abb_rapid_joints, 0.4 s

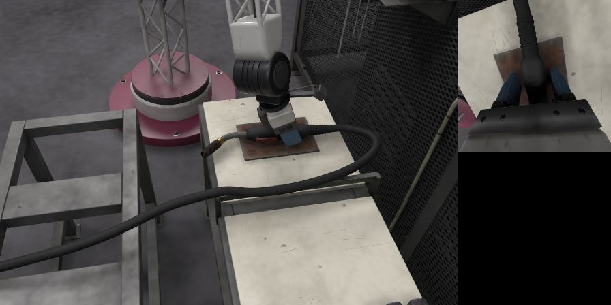R joints -60 34 38 87 61 26 53, 365 749 39, -27 30 -91, 75 66 -1, 55. Camera 1040 1058 736, -55 -40 -73, -58 81 0
MoveAbsJ [-60.2,33.8,38.1,86.7,60.9,26.1,52.6], vmax, fine, tool0;
g_MoveTo 54.9;

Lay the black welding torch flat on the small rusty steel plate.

MoveAbsJ [-60.0,29.5,37.2,90.1,59.5,25.7,54.2], vmax, fine, tool0;
g_MoveTo 93.9;
